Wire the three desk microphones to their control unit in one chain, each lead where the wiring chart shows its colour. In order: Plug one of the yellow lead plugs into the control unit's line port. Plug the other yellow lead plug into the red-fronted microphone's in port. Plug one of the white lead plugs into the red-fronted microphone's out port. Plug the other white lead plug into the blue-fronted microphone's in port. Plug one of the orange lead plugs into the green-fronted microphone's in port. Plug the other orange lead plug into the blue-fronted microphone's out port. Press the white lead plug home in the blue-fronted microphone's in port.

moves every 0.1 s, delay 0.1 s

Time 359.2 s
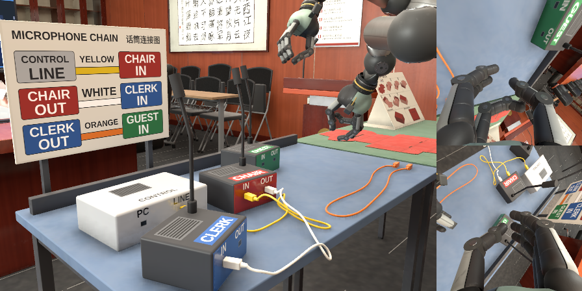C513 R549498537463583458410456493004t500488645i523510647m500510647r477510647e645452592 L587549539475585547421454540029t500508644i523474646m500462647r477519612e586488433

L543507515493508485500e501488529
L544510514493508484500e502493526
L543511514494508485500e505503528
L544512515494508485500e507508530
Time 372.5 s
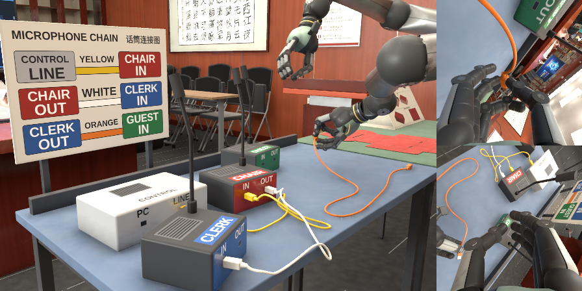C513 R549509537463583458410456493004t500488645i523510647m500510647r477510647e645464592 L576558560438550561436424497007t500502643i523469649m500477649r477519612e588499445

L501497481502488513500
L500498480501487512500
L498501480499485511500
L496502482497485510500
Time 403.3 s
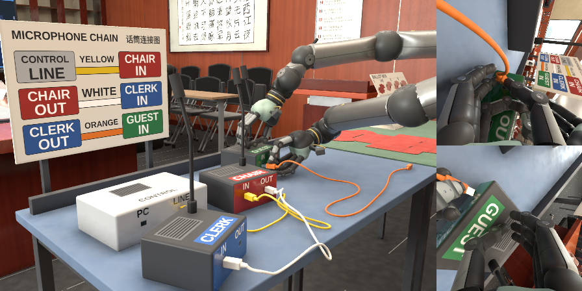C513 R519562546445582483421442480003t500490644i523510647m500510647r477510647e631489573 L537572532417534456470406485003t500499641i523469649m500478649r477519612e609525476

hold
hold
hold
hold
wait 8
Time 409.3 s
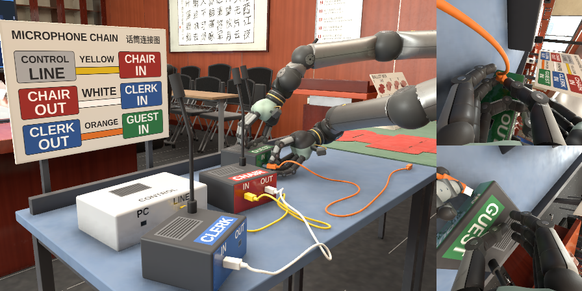C513 R519562546445582483421442480003t500490645i523510647m500510647r477510647e631489573 L538572532415534461469406486003t500499641i523469649m500478649r477519612e606526472

L500499497501513498500
L500499497501513498500
L501499497500512499500
L501499497500510499500
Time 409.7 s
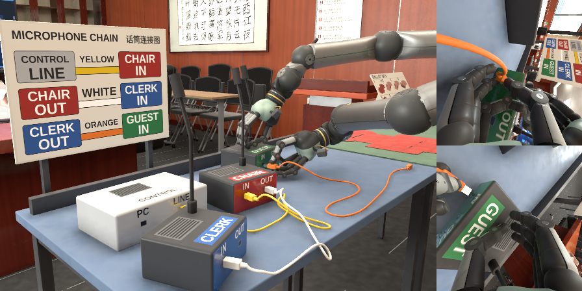C513 R519562546445582483421442480002t500490644i523510647m500510647r477510647e631489573 L538572531410537478465407491003t500499641i523469649m500478649r477519612e600526460

hold
hold
L500500500500501500500
hold
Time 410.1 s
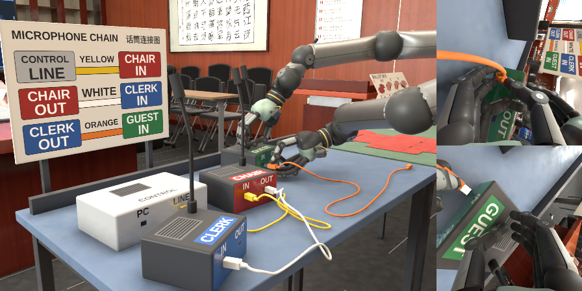C513 R519562546445582484421442480003t500490644i523510647m500510647r477510647e631489573 L538572530408537486463407494003t500499641i523469649m500478649r477519612e598525455

Rt500485504
hold
hold
hold
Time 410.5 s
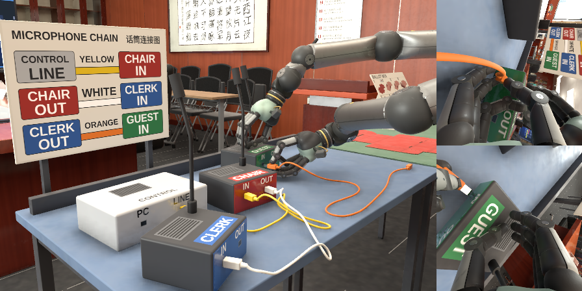C513 R519562546445582484421442480003t500489644i523510647m500510647r477510647e631489573 L538572530408537487463407494003t500499641i523469649m500478649r477519612e597524454

L501499500
hold
Rt500486505 L500499501
hold
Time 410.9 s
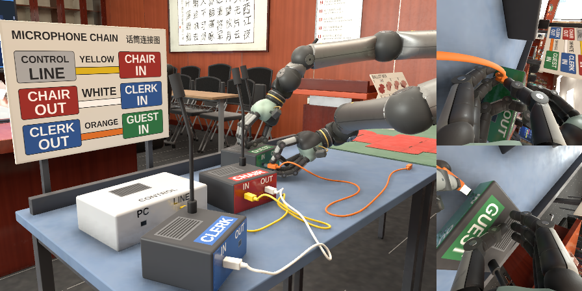C513 R519562546445582484421442480003t500489644i523510647m500510647r477510647e631489573 L538572531408537487463407494003t500499641i523469649m500478649r477519612e597524454

hold
L500500499
hold
hold
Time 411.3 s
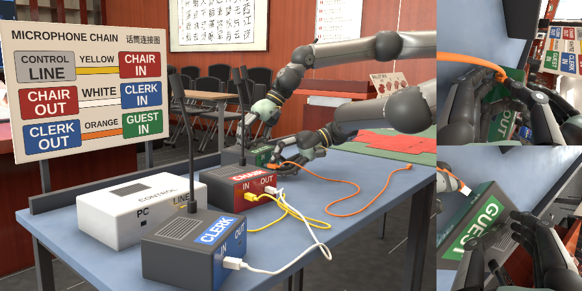C513 R519562546445582484421442480003t500489644i523510647m500510647r477510647e631489573 L538572531408537487463407494003t500499641i523469649m500478649r477519612e598524455

hold
hold
hold
hold
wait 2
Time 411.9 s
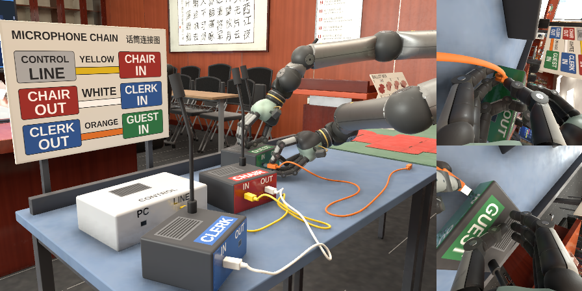C513 R519562546445582484421442480003t500489644i523510647m500510647r477510647e631489573 L538572531408537487463407494003t500499641i523469649m500478649r477519612e598524454

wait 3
Rt500487506
hold
hold
Rt500486505
hold
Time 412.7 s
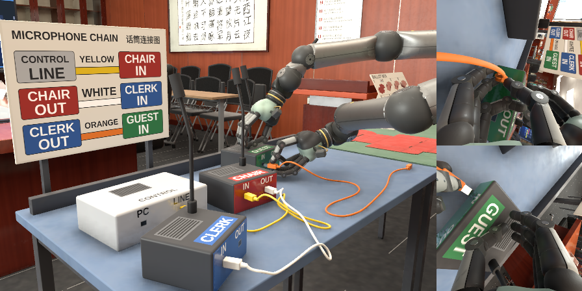C513 R519562546445582484421442480002t500490645i523510647m500510647r477510647e631489573 L538572531408537487463407494003t500499641i523469649m500478649r477519612e598524455

Rt500486504
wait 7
Rt500485504
hold
hold
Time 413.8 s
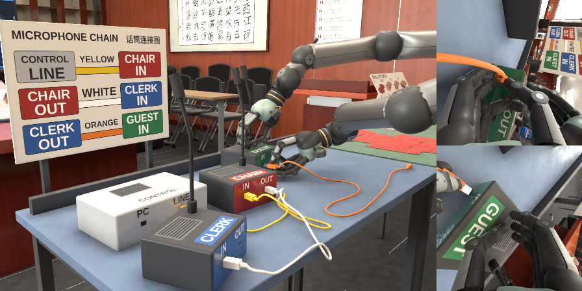C513 R519562546445582484421442480003t500490644i523510647m500510647r477510647e631489573 L538572531408537487463407494003t500499641i523469649m500478649r477519612e598524454

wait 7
Rt500486505
hold
L500500500501501500500
L499500501501504499500
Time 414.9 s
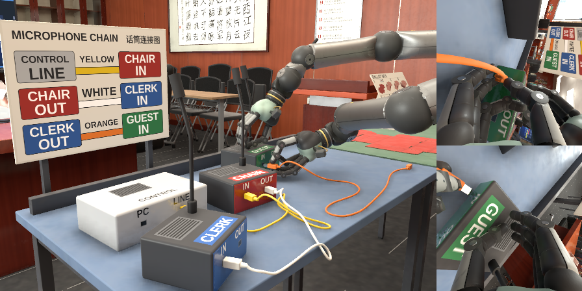C513 R519562546445582484421442480003t500489644i523510647m500510647r477510647e631489573 L538572531408537487463407494003t500499641i523469649m500478649r477519612e598524454

L499499501501506498500
L498499500501507498500
L499500499500506499500
hold
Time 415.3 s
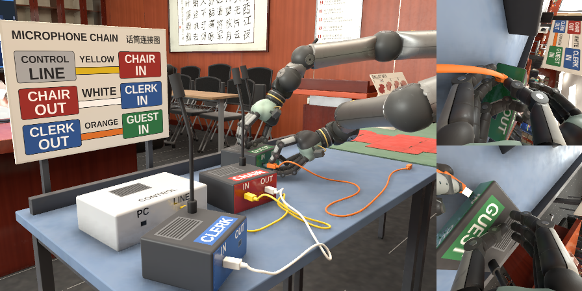C513 R519562546445582484421442480003t500489644i523510647m500510647r477510647e631489573 L537572532408539495461408496003t500499641i523469649m500478649r477519612e596522451

L500500500
hold
hold
hold
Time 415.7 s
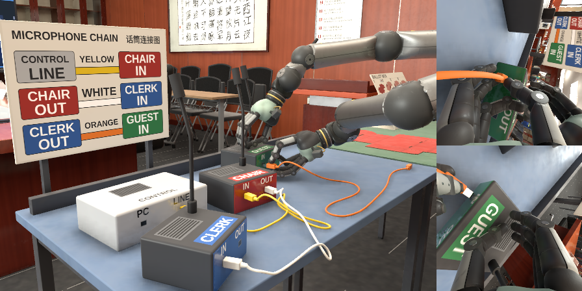C513 R519562546445582484421442480003t500489644i523510647m500510647r477510647e631489573 L537572532408539497461408497003t500499641i523469649m500478649r477519612e595521450

hold
hold
Rt500487505
hold
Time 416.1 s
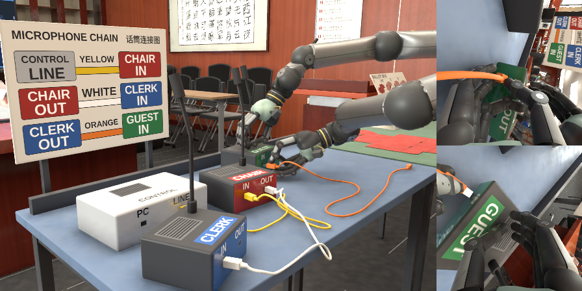C513 R519562546445582484421442480003t500489644i523510647m500510647r477510647e631489573 L537572532408539497461408497003t500499641i523469649m500478649r477519612e595521450

hold
hold
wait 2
Rt500486505
hold
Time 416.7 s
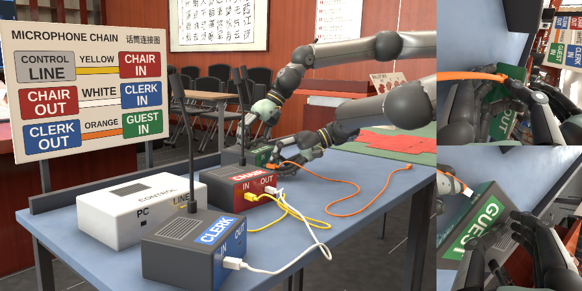C513 R519562546445582484421442480002t500490644i523510647m500510647r477510647e631489573 L537572532408539497461408497003t500499641i523469649m500478649r477519612e595521450

hold
hold
hold
hold
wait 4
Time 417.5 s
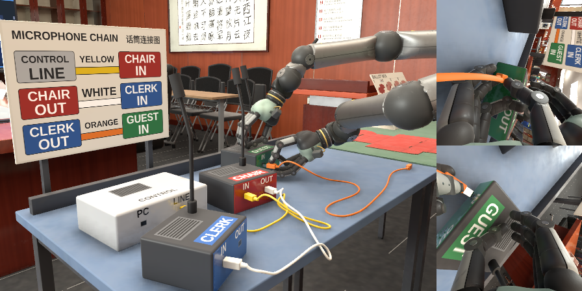C513 R519562546445582484421442480003t500490644i523510647m500510647r477510647e631489573 L537572532408539497461408497003t500499641i523469649m500478649r477519612e595521450

hold
hold
hold
hold
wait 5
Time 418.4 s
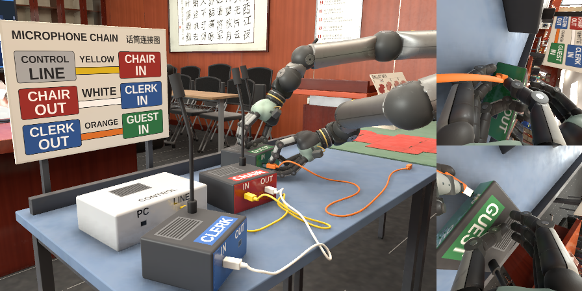C513 R519562546445582484421442480003t500490644i523510647m500510647r477510647e631489573 L537572532408539497461408497003t500499641i523469649m500478649r477519612e595521450

hold
hold
hold
hold
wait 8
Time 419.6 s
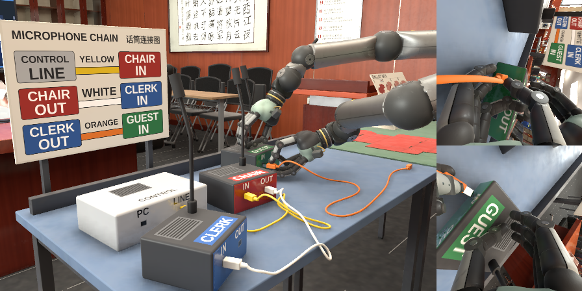C513 R519562546445582484421442480003t500490644i523510647m500510647r477510647e631489573 L537572532408539497461408497003t500499641i523469649m500478649r477519612e595521450

hold
hold
hold
hold
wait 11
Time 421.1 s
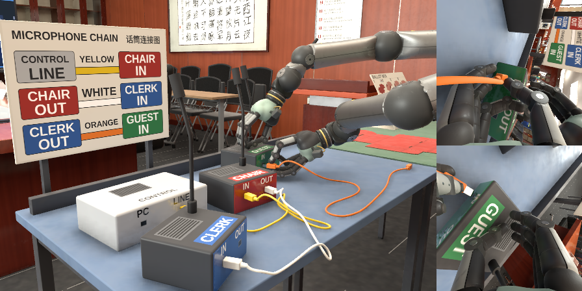C513 R519562546445582484421442480003t500490644i523510647m500510647r477510647e631489573 L537572532408539497461408497003t500499641i523469649m500478649r477519612e595521450

hold
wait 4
L501499501
L501499502
hold
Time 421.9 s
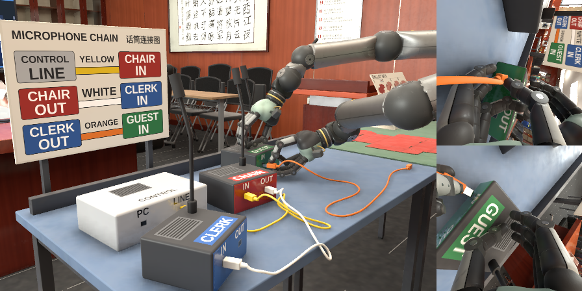C513 R519562546445582484421442480003t500490644i523510647m500510647r477510647e631489573 L537572532408539497461408497003t500499641i523469649m500478649r477519612e595521450

L500499500
hold
hold
hold
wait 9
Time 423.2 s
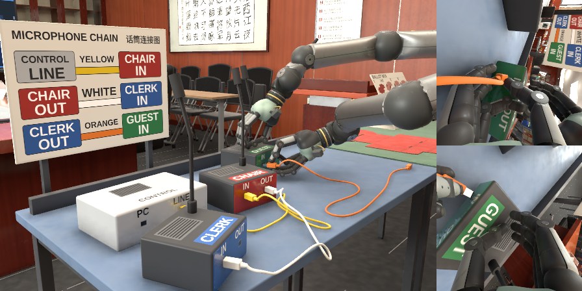C513 R519562546445582484421442480003t500490644i523510647m500510647r477510647e631489573 L537572532408539497461408497003t500499641i523469649m500478649r477519612e595521451

hold
hold
hold
hold
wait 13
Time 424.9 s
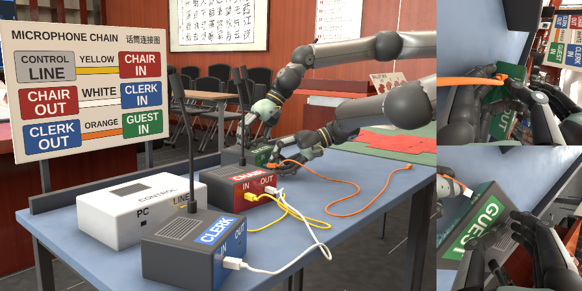C513 R519562546445582484421442480003t500490644i523510647m500510647r477510647e631489573 L537572532408539497461408497003t500499641i523469649m500478649r477519612e595521451

hold
hold
hold
hold
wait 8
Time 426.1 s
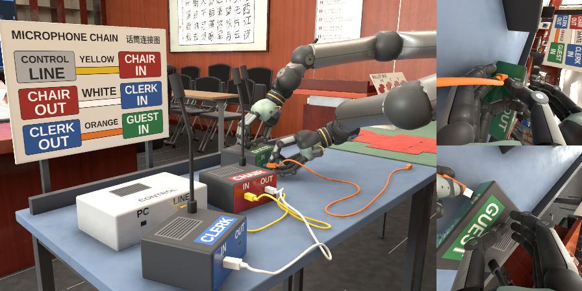C513 R519562546445582484421442480003t500490644i523510647m500510647r477510647e631489573 L537572532408539497461408497003t500499641i523469649m500478649r477519612e595521451

hold
hold
hold
hold
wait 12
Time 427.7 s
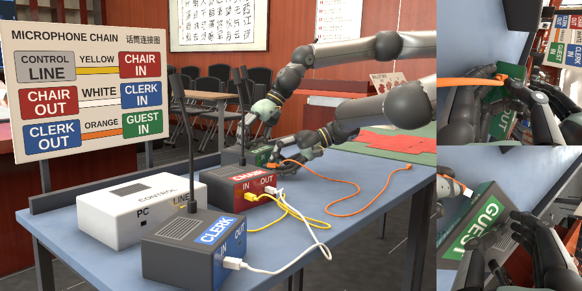C513 R519562546445582484421442480003t500490644i523510647m500510647r477510647e631489573 L537572532408539497461408497003t500499641i523469649m500478649r477519612e595521451

hold
hold
Rt500485505
hold
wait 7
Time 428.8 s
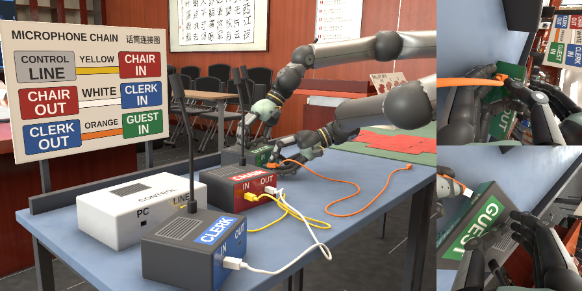C513 R519562546445582484421442480003t500490644i523510647m500510647r477510647e631489573 L537572532408539497461408497003t500499641i523469649m500478649r477519612e595521451

hold
Rt500485504
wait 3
Rt500486505
hold
hold
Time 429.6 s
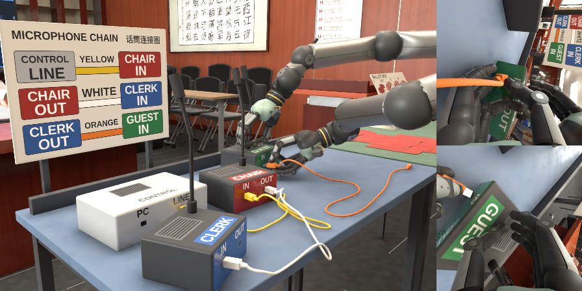C513 R519562546445582484421442480003t500489644i523510647m500510647r477510647e631489573 L537572532408539497461408497003t500499641i523469649m500478649r477519612e595521451

hold
L500500501
L499500502
L498500502
hold
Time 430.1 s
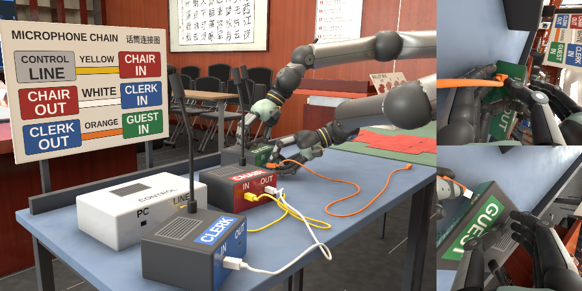C513 R519562546445582484421442480003t500489644i523510647m500510647r477510647e631489573 L537572533408539497461408497003t500499641i523469649m500478649r477519612e595521451

L500499499
L500499497
Rt500486506 L499499496
L499500496
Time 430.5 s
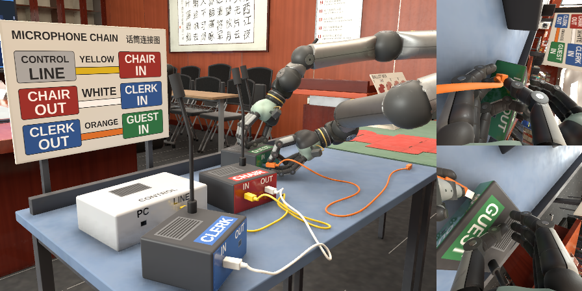C513 R519562546445582483421442480003t500489644i523510647m500510647r477510647e631489573 L537572533408539497461408497004t500499641i523469649m500478649r477519612e595521451

L499500496
Rt500486505 L499500497
L499500498
L499501498
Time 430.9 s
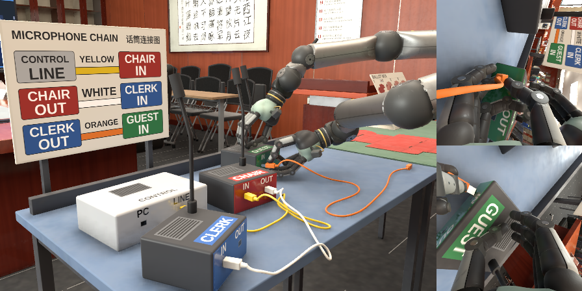C513 R519562546445582484421442480003t500490645i523510647m500510647r477510647e631489573 L536572531408539497461408497005t500499641i523469649m500477650r477519612e595521450

hold
hold
hold
Lt500513504i500505498m500513496
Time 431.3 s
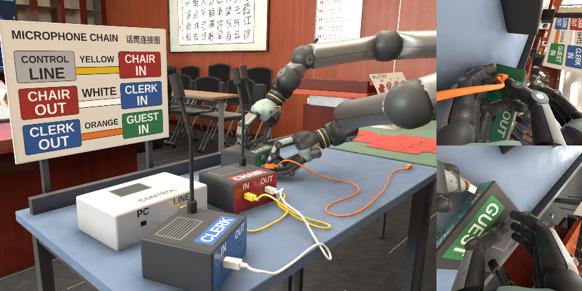C513 R519562546445582484421442480003t500490645i523510647m500510647r477510647e631489573 L536572531408539497461408497006t500499641i523469649m500476650r477519612e595521450

Rt500486504 Lt500519505
Lt500520504i500504498
Lt500515502m500508497
Lt500503500m500506498
